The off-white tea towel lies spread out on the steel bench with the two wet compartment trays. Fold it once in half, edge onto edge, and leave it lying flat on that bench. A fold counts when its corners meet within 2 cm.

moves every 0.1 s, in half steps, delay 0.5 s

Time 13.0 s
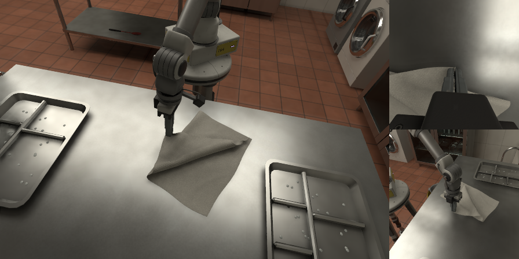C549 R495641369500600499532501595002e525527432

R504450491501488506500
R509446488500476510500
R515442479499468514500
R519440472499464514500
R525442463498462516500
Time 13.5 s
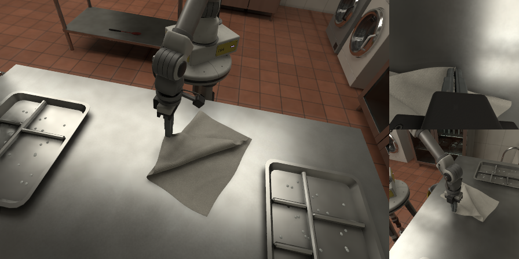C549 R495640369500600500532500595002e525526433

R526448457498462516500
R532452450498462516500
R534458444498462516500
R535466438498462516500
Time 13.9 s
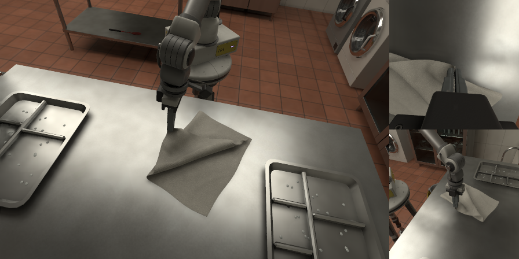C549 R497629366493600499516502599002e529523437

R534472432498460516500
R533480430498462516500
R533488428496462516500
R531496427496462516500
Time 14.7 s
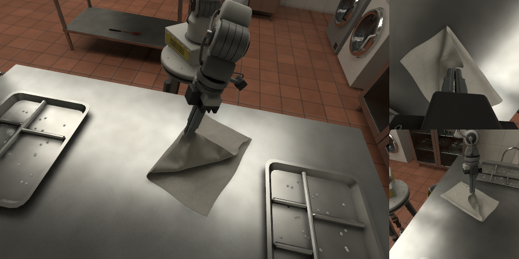C549 R510613344475596488464502593002e538528432

R517534434496462516500
R514540440496462516500
R512544447497464514500
R508542459497472512500
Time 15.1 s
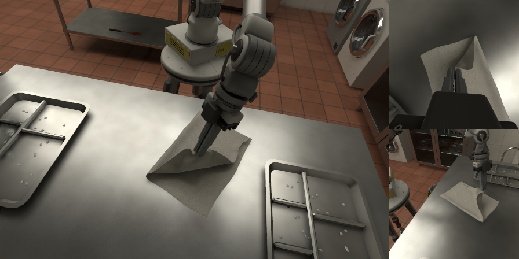C549 R516614329469593479441498580002e540538425

R505536468498482508500
R504526482
hold
hold
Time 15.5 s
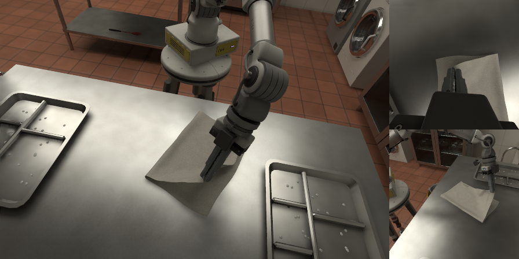C549 R520622317466589469422492563002e541547420

hold
hold
hold
R499514496
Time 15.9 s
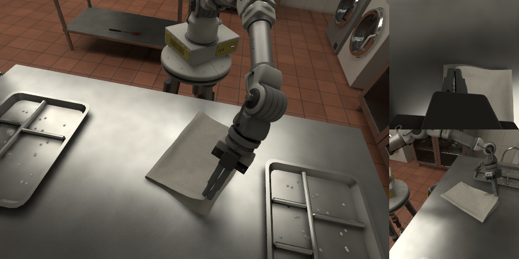C549 R521628312466587465417489554002e542551417

R498530489500498500500
R497548487
R499550487
R502542490
R504530493500500500512
R503514497
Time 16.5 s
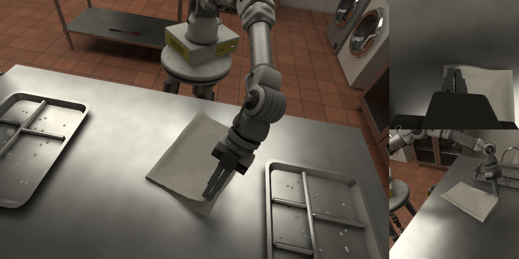C549 R521629311466587465417489554002e541553416

hold
hold
hold
hold
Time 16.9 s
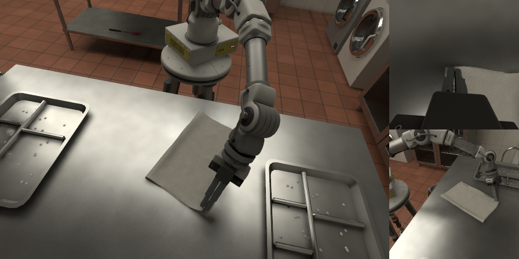C549 R521638309466587464416489554002e541559414

hold
hold
hold
hold
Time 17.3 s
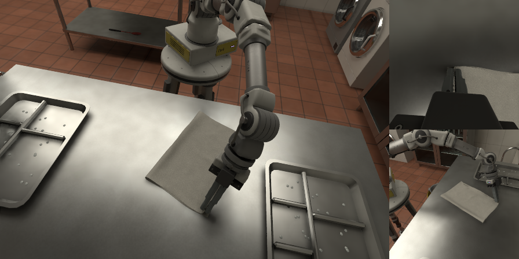C549 R521639309466587465416489554003e541560413

R521500489
R538498478
R541486481500500498500
R524466495503500495503
R517442514511500488500
R515430532518498484508
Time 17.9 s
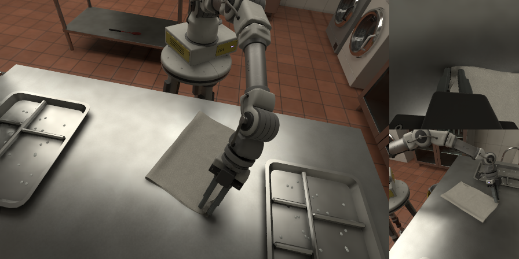C549 R522639308466587465416489554014e542561413

R519422552521498482500
R521426567519498482507
R528434581519500482500
R531442587518500484507
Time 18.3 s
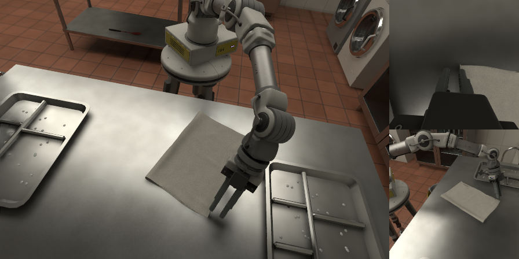C549 R528634307469589467416490553017e541564412

R534452590516498485500
R538458593515498487505
R539464597515498487500
R539472597515500487504
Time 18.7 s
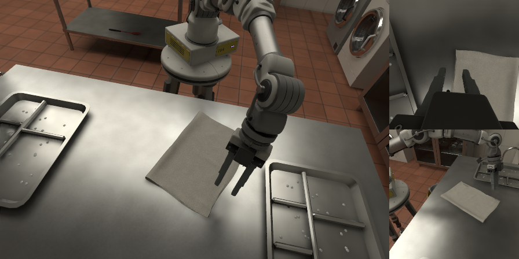C549 R532619319481596479414494551032e538549417

R537480597515500487500
R540484593513500489500
R533490580512500491500
R525494561510500492500
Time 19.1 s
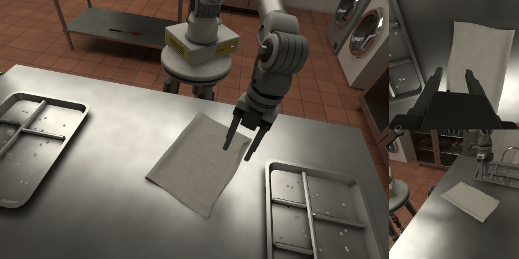C549 R539610338490599489413497550044e538532429

R513500534
hold
hold
hold
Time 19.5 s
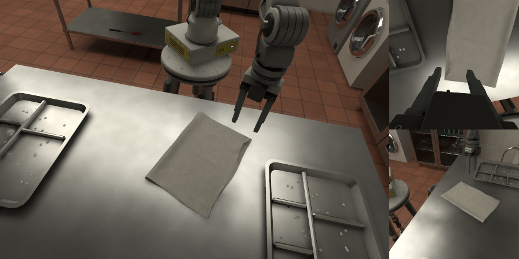C549 R546607356498600497413499549048e538521440

hold
hold
hold
hold
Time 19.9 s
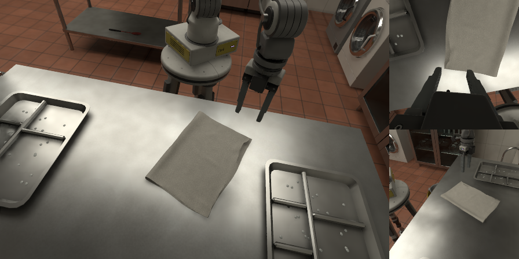C549 R548607360500600500413500549048e537520442

hold
hold
hold
hold
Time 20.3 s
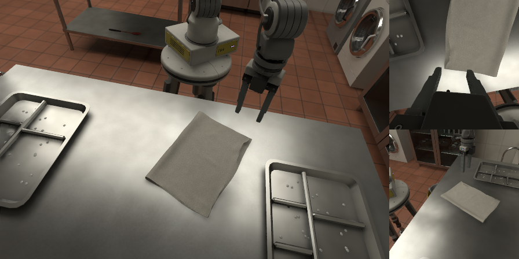C549 R548607360500600500413500549048e537520442

hold
hold
hold
hold
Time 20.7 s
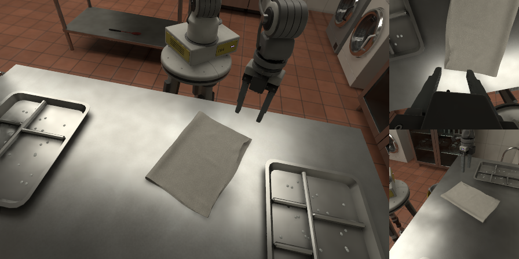C549 R548607360500600500413500549048e537520442

done
